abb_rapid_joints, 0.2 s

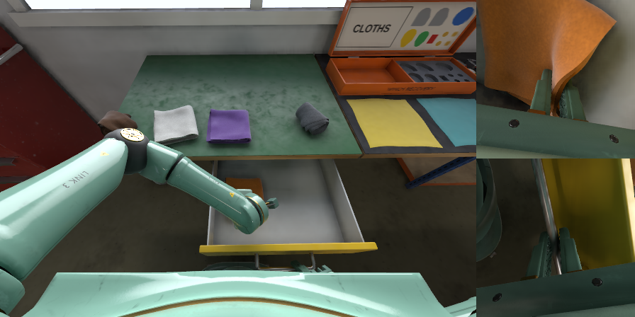R joints 26 61 -115 135 -31 -77 44, 171 -163 704, 57 38 -73, 79 1 62, 12. L joints 77 1 -121 103 70 -99 59, 357 -6 679, 37 9 -93, -93 3 -37, 11. Torso joints 259. Base. Head 0 57. Camera 170 -1 1279, 54 0 -84, 0 -100 0
T_ROB_R: MoveAbsJ [25.8,60.9,-115.0,135.5,-31.1,-76.6,43.8], vmax, fine, tool0;
T_ROB_R: g_MoveTo 11.8;
T_ROB_L: MoveAbsJ [76.9,1.1,-121.1,102.6,70.3,-99.3,59.1], vmax, fine, tool0;
T_ROB_L: g_MoveTo 11.3;
Set_torso [258.6];
Set_base [0.0,0.0,0.0];
Set_head [0.0,57.2];

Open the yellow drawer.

T_ROB_R: MoveAbsJ [25.6,60.7,-114.8,135.4,-31.6,-76.3,44.7], vmax, fine, tool0;
T_ROB_R: g_MoveTo 0.0;
T_ROB_L: MoveAbsJ [77.1,1.0,-120.5,102.3,72.1,-99.0,57.9], vmax, fine, tool0;
T_ROB_L: g_MoveTo 26.2;
Set_head [0.2,57.1];
